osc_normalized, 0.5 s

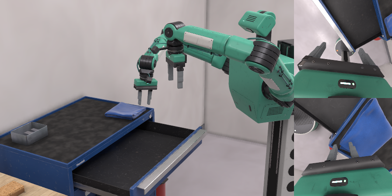R 598 -193 1014, 11 0 -99, 99 8 11, 38. L 552 171 1225, 0 0 -100, 0 -100 0, 110. Camera 1049 1663 1702, -23 -92 -33, -97 25 -3

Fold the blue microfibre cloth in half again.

[0.000, -0.001, -0.169, 0.011, -0.003, 0.089, 0.49, 0.000, 0.000, 0.000, 0.000, 0.000, 0.000, -1.00]
